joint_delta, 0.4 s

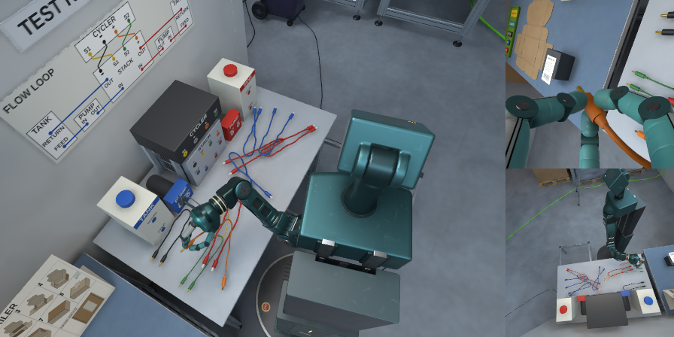R joints -78 15 126 75 -75 143, -40 432 1104, -66 44 -61, 51 -34 -79, 10, tips 0 -12 149, 12 7 151, -13 7 151. Torso joints 692. Base. Camera -247 103 2055, 47 18 -86, 25 -97 -6

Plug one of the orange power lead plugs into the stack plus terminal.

R574546521440522575490t500504499i480495489m522492487 B500500500
